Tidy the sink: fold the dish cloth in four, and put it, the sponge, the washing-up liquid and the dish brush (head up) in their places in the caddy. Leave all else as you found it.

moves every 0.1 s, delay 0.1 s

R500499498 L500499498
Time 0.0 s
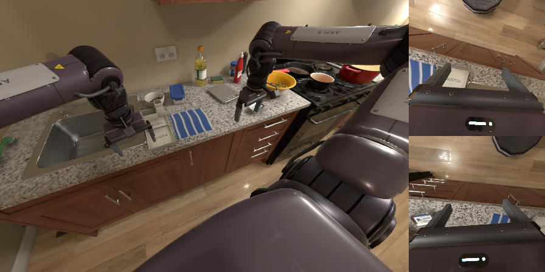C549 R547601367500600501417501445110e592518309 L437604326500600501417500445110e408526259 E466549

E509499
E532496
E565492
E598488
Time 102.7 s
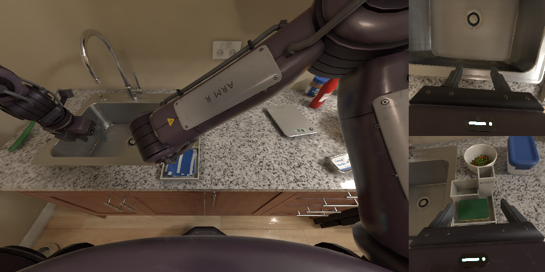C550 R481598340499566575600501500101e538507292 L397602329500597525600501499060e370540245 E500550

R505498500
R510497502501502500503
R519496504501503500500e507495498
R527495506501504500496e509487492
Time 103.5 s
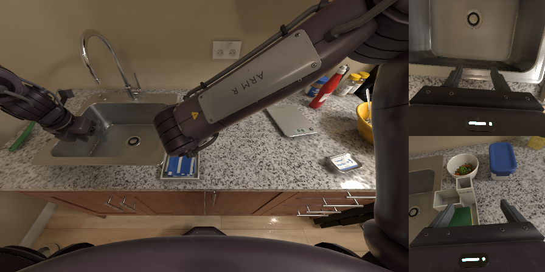C550 R497595344507563577600501491097e547502289 L397602329500597525600501499060e370541245 E500550

R549490510503508499500
R548490511503508499500e525495494
R547490513502509499496
R547492515502509499500
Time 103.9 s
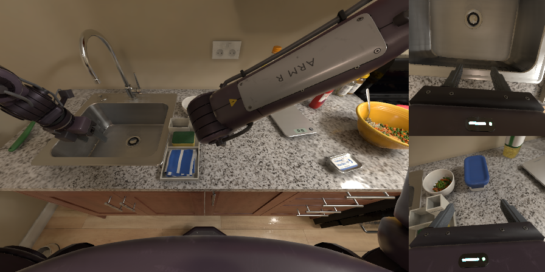C550 R518591349516560578598501479100e560499287 L397602329500597525600501499060e369541245 E500550

R547493518503510499500
R546494520503511498500e515503499
R545495522502511498496
R544496523502511498500
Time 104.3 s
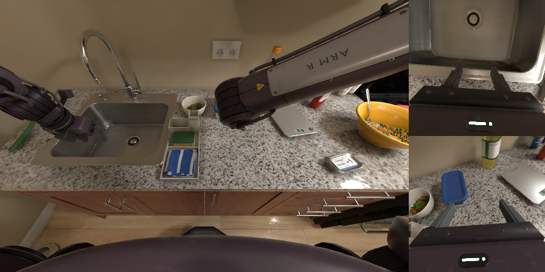C550 R539588357529557577593500464096e570499285 L397602329500597525600501499060e369541245 E500550

R545497523503511498500e508506505
R545497523503512498500
R545497521502512499500
R545498520502511499500e511514508
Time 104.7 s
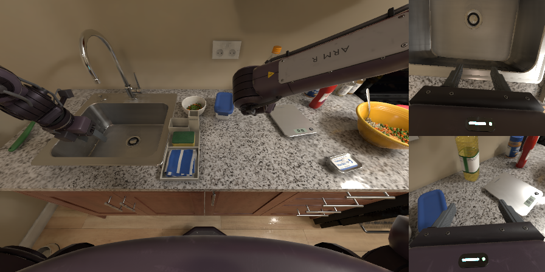C550 R558586368544554572586499449092e574502286 L397602329500597525600501499060e369541244 E500550

R545498521503511498500e513518510
R546499521503512498503
R545498521503511498500e511521511
R545497521503511498500e515525512
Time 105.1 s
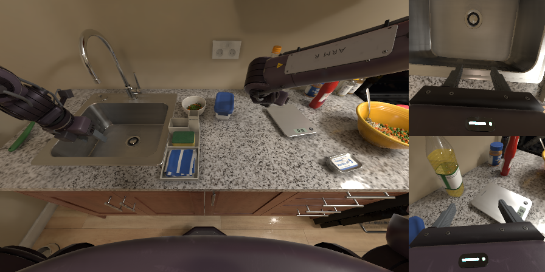C550 R578586378557550565575499434092e579508290 L397602329500597525600501499060e369541244 E500550

R545497521502511498496e510525512
R545497522502511498500e504525513
R544497521503511498500e502526513
R542497520503511499506e501529514
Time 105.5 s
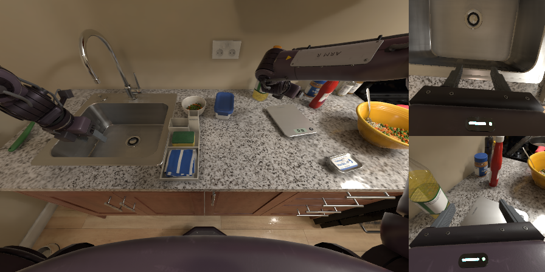C550 R597585388569547555563499422094e584518294 L397602329499597525600501499060e369541244 E500550

R536497517503509499500e500528512
R530498512502507499500
R520498508501505499500e495516508
R511498505501503499500
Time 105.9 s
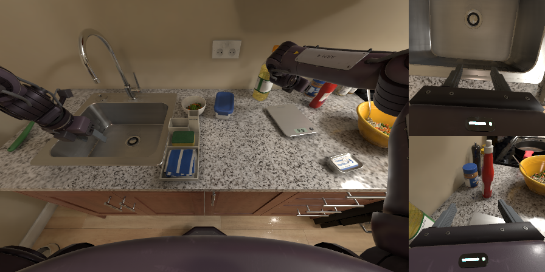C550 R614584395577544546551500414090e585528298 L397602329500597525600501499060e369541244 E500550

R505499501
hold
hold
hold
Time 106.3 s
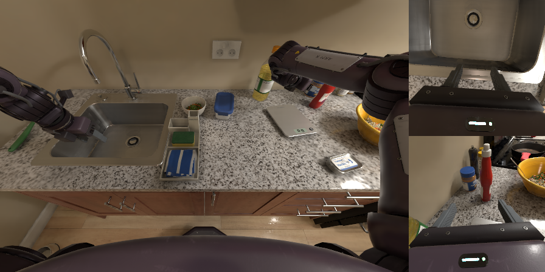C550 R616584397579543544549500413090e584531300 L397602329500597525600501499060e369541244 E500550

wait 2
R500500498
hold
R500500498
hold
R501500499
hold
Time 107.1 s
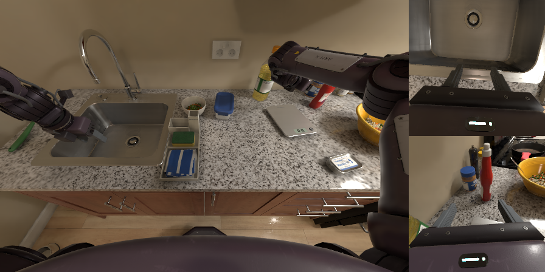C550 R616584397579543544549501413090e584531300 L397602329500597525600501499060e369541244 E500550

B500496500
B500483500
B500468500
B500457500
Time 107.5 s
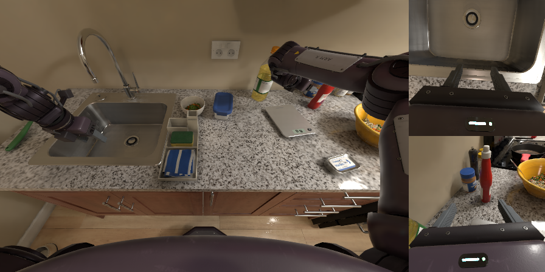C550 R617583397579542544549500413090e585531299 L398603329500597525600500499060e370541244 E500550

B500455500
B500462500
B500477500
hold
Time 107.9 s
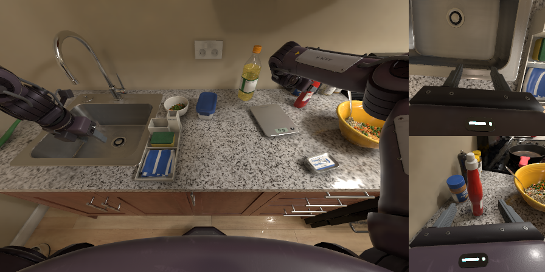C550 R616586397579543544549501413090e580531300 L396601329499597525600502499060e364541244 E500550

hold
hold
hold
hold
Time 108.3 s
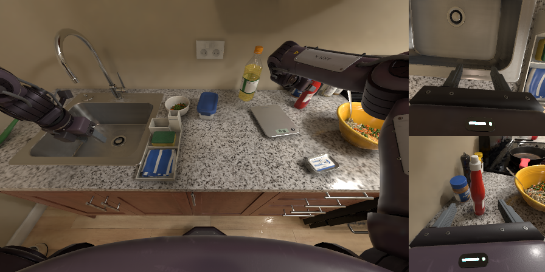C550 R616584397579542544549500413090e586531300 L397603329500597525600500499060e371541244 E500550

R506502498
hold
hold
hold
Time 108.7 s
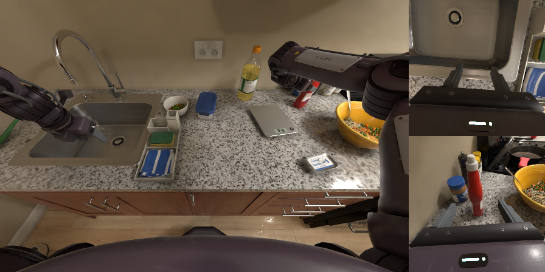C550 R616585397579543544549501413090e584531300 L397602329499597525600501499060e368541244 E500550

hold
R503501500
R506503501500500500497e500508502
R510505503500500500507
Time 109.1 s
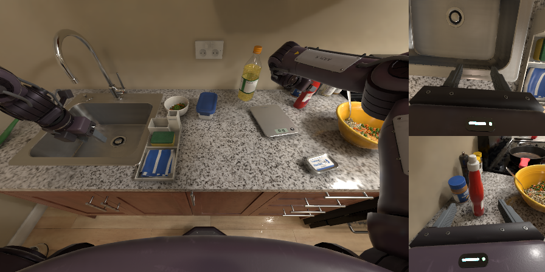C550 R617585398579543544549500413090e584531300 L397602329500597525600501499060e369541244 E500550

R515507506500500500506e503514502
R520510509500499500500
R524512512501499500506
R524513514
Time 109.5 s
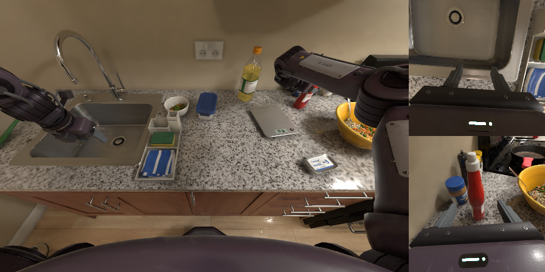C550 R624589401579543544549500413087e586536300 L397603329500597525600501499060e369541244 E500550

R524512514
R524512513500499500497
R522511513e486529508
R519509510
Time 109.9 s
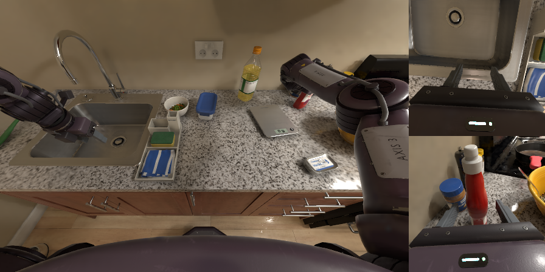C550 R634595408578543545550500413080e583544303 L397603329499597525600501499060e369541244 E500550

R516508506e481527507
R510504504
R506503500e486515504
R502500498
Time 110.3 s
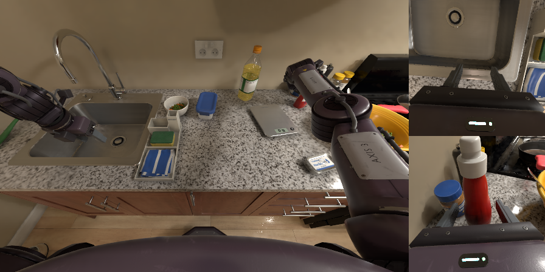C550 R640597412578543545550501413080e576554306 L397602329499597525600501499060e369541244 E500550

hold
hold
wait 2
R500499496500500500494
hold
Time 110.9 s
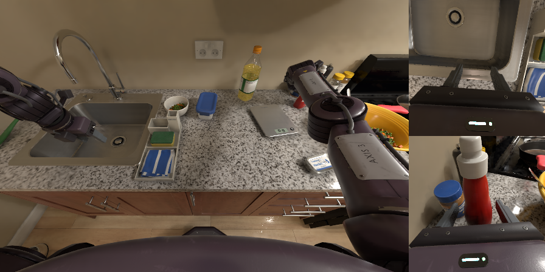C550 R641598412578543545550501413080e575555306 L397602329500597525600501499060e369541244 E500550

hold
hold
R500500496500500500494
hold
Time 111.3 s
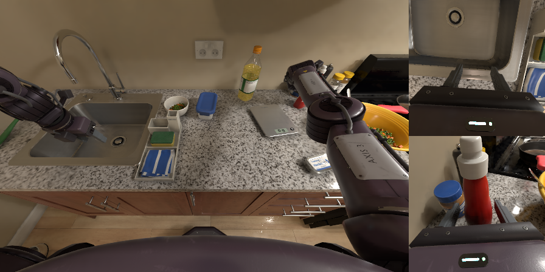C550 R641598412578543545550500413074e574556306 L397602329499597525600501499060e369541244 E500550

R499499495500500500494
R500498495
R501498495501500500494
hold
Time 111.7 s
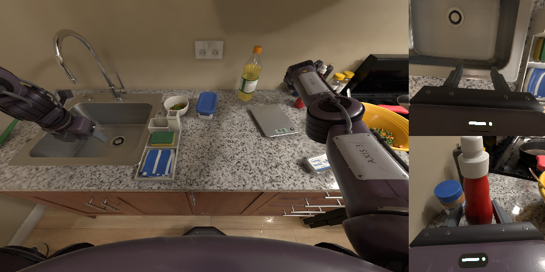C550 R641598412578543545550500413062e574556306 L397602329500597525600501499060e369541244 E500550

R500499496500500500494
hold
R499500496500500500494
hold
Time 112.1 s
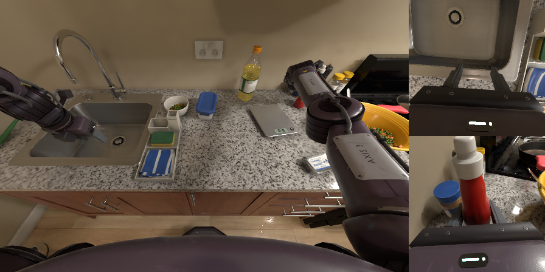C550 R641598412579542545549501413050e574556306 L397602329499597525600501499060e369541244 E500550

hold
hold
R498496496500499500500e508494498
R496491495
R495482493500499500500e521482493
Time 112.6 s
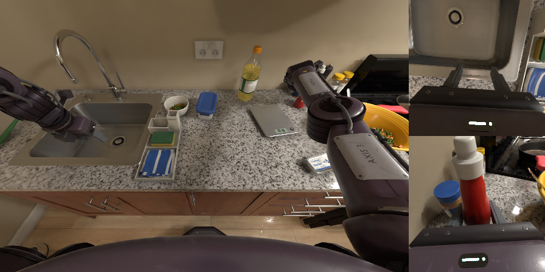C550 R640598412578542545550500413050e575555306 L397602329500597525600501499060e369541244 E500550

R492474491501498500500
R484468487501496501500
R477468484500494500500
R471471483500491500500
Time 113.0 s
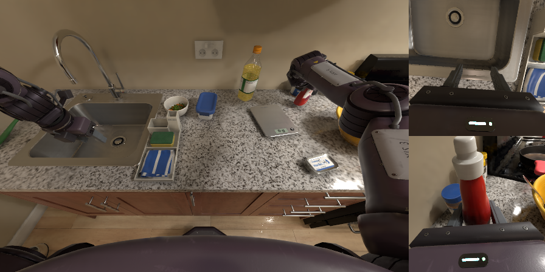C551 R635590409576543548553501415050e588544300 L397602329499597525600501499060e368541243 E500550

R468477483500489500500
R466481484501487500500
R465485485501486500500
R465487486500485500500e517489481
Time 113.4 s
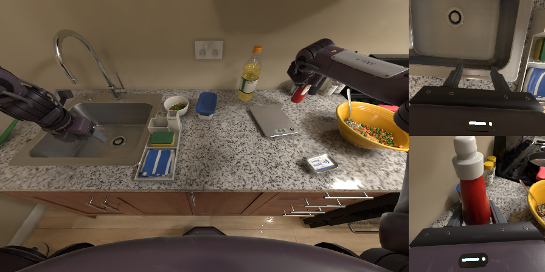C550 R622580403567543560566501425050e601534290 L397602329500597525600501499060e369541244 E500550

R464488486500484500500
R463488487500483500500
R462488488501483500500
R462488488501484500500
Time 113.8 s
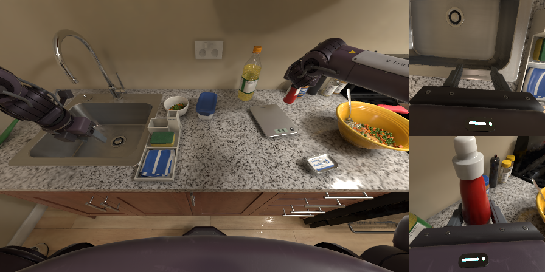C550 R606576397551543574582501443050e610531281 L397602329500597525600501499060e369541244 E500550

R462489487500484500500e509496486
R462489487500483500500
R463490486501483500500
R464491486501484500500
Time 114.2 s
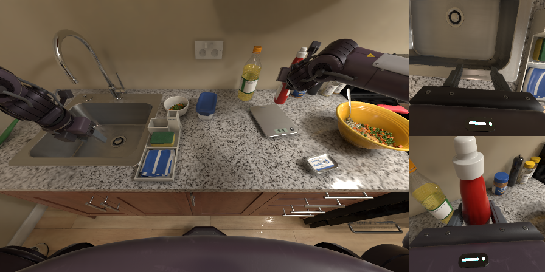C550 R589573392531543585594501465050e615530273 L397602329499597525600501499060e369541244 E500550

R465491486501484500500
R466492488501484500500
R467494489500484500500e504501492
R466496490500483500500
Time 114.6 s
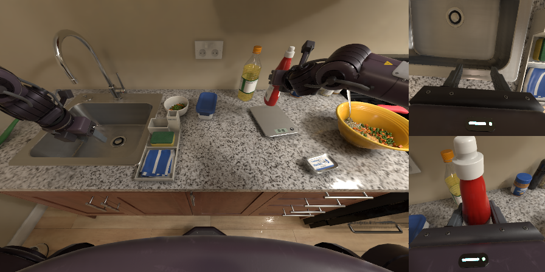C550 R574570386510543590599501489050e619532268 L397602329499597525600501499060e369541244 E500550

R466496489501483500500
R466496489501484500500
R466495489500484500500
R466495489500484501500e499498501
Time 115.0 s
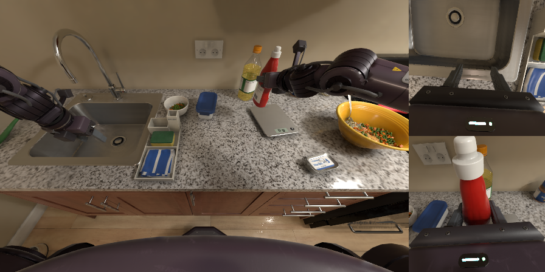C550 R559569382487543590599501514050e620533265 L397602329499597525600501499060e369541244 E500550

R466496488501484501500
R466496487501483500500
R467496487500484500500
R466496488500484500500
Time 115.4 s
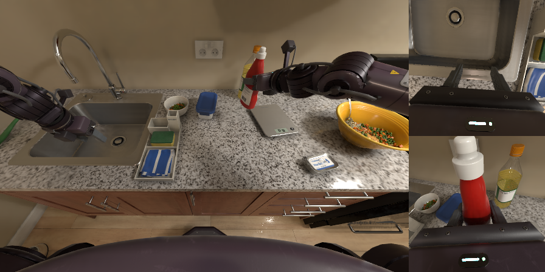C550 R543568378465543584593501538050e621533265 L397602329499597525600501499060e369541244 E500550

R465497488500484500500e494495510
R465497488501484500500
R466496488501484500500
R467497489500483500500
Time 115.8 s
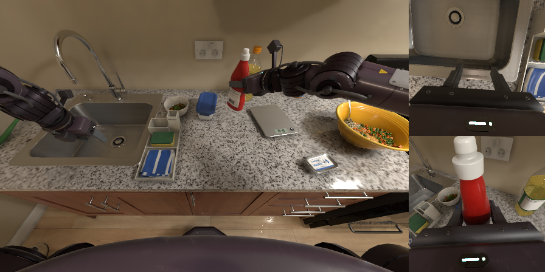C550 R528568373446543573581501559050e619532268 L397602329499597525600501499060e369541244 E500550

R468497490500484500500
R469498491500484501500e487495516
R469499491500484501500
R469497491501484500500
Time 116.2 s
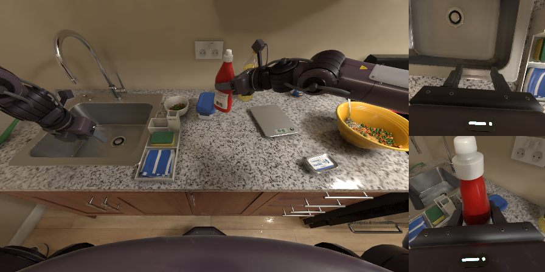C550 R513568369430543557563501577050e614530274 L397602329499597525600501499060e369541244 E500550

R468497490501484500500
R469497489501484500500
R470498490500484500500
R470497491500484500500
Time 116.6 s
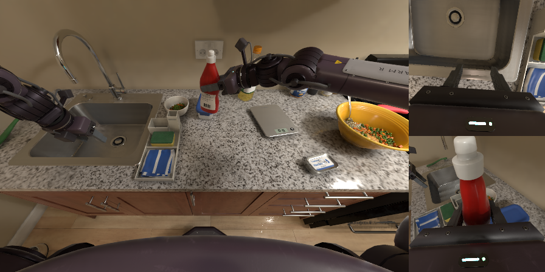C550 R499567366418543538542501591050e608529282 L397602329499597525600501499060e369541244 E500550

R469498491500484500500
R469498491500484501500e474498520
R470498490501484501500
R475498490501487500500
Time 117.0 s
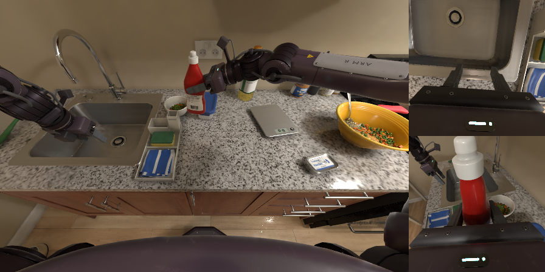C550 R484567362411543516519501598050e598528291 L397602329499597525600501499060e369541244 E500550

R481498492500489500500
R488498494500492500500
R493497496501495501500
R497497497
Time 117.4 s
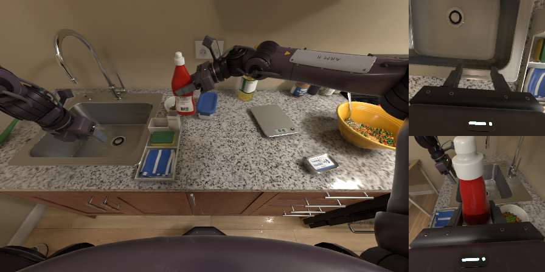C550 R475567360410543501501501600050e590529296 L397602329500597525600501499060e369541244 E500550

hold
hold
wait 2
R503498498
R503497498500500500500
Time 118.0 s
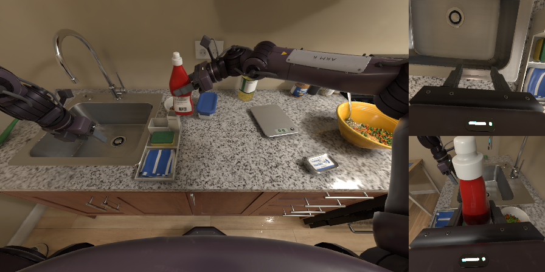C550 R474567359409542499499500600050e589529297 L397602329500597525600501499060e369541244 E500550

hold
hold
hold
R499498499
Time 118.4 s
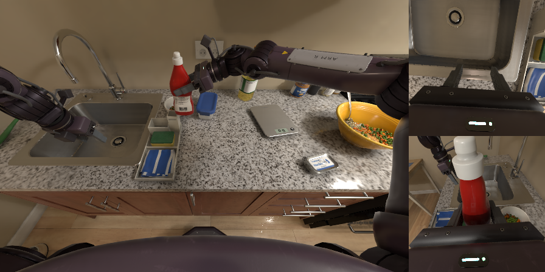C550 R474567359409542499499501600050e589529297 L397602329500597525600501499060e369541244 E500550

R496498499
R491499499
R486499499
R480498499
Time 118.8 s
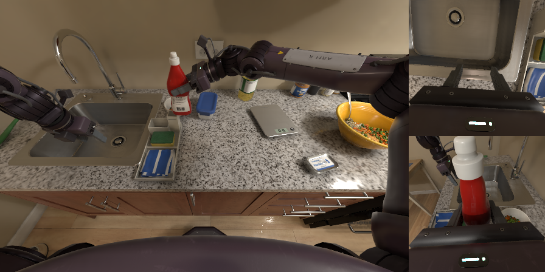C550 R471567359409542499499501600050e587529298 L397602329499597525600501499060e369541244 E500550

R477498500
R475498499
R475498499
R476499500
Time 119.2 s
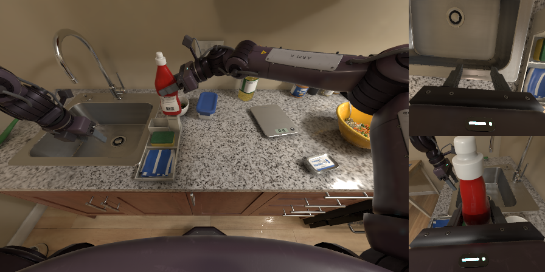C550 R460567360409542499499501600050e580529301 L397602329500597525600501499060e369541244 E500550

R476499500
R476498499
R477500499
R482505499500501500500
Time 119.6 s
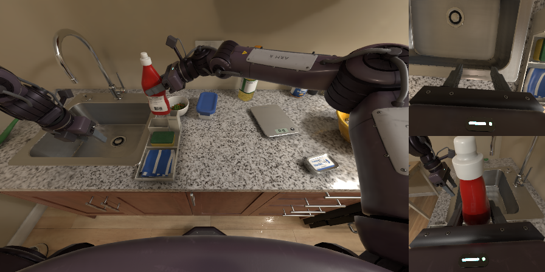C550 R449568360409542499499501600050e570530304 L397602329500597525600501499060e369541244 E500550

R488511499
R495517499
R500521500
R502520500
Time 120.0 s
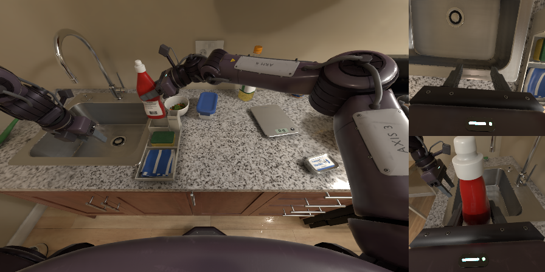C550 R444575361410543500500501600050e565533306 L397602329500597525600501499060e370541244 E500550

R502516499
R501510498
R501504498
R501500498
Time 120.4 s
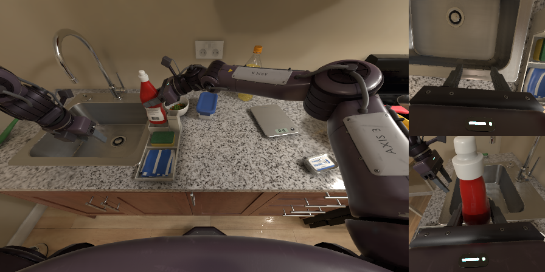C550 R443582361410543500500501600050e564537307 L397602329500597525600501499060e369541244 E500550

hold
hold
R502499498
hold
R502500498
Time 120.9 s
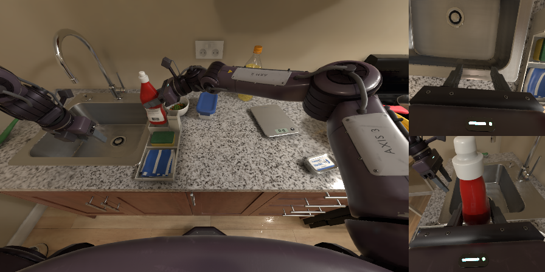C550 R443582361410543500500501600050e564538307 L397602329500597525600501499060e369541244 E500550

R502501498
R501503498
R501504499
R501504499
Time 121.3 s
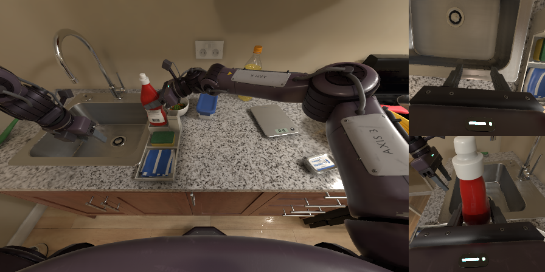C550 R443584361410543500500501600050e564539307 L397602329500597525600501499060e369541244 E500550

R501504498
R501503497
R501502497
R502500498
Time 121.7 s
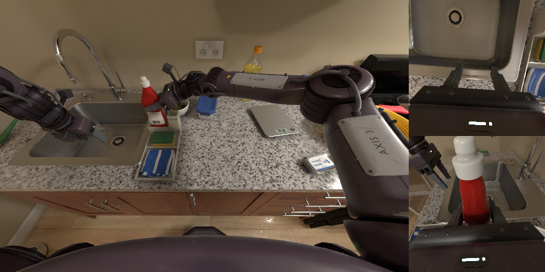C550 R443586361410543500500501600050e564540307 L397602329500597525600501499060e369541244 E500550

R502499499
hold
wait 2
R502498498
R502499498
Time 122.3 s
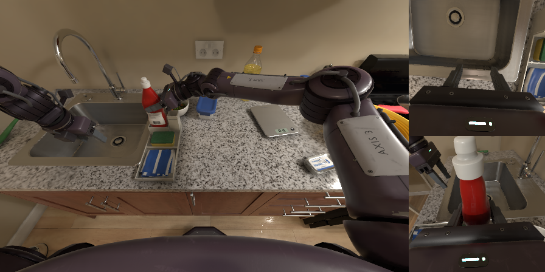C550 R443587361410543500500501600050e564540307 L397602329500597525600501499060e369541244 E500550

R502501498
R501503498
R501505498
R501507499
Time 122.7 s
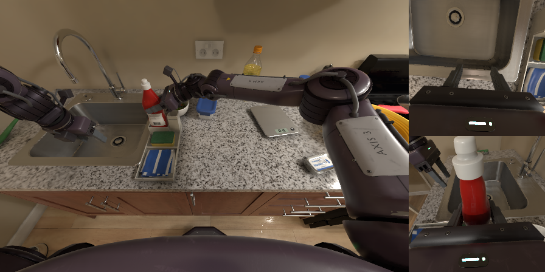C550 R443589361410543500500501600050e564541307 L397602329500597525600501499060e369541244 E500550

R501508499
R501509498
R501508499
R502506499
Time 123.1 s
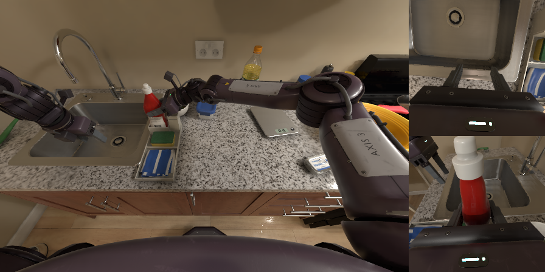C550 R443593361410543499500501600050e563543308 L397602329500597525600501499060e369541244 E500550

R502505499
R502504498
R501502498
hold
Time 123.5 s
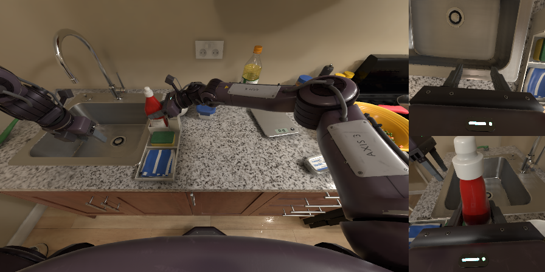C550 R443596361409542500500501600050e563545308 L397602329500597525600501499060e369541244 E500550

R502501498
hold
hold
R501502498500500500532
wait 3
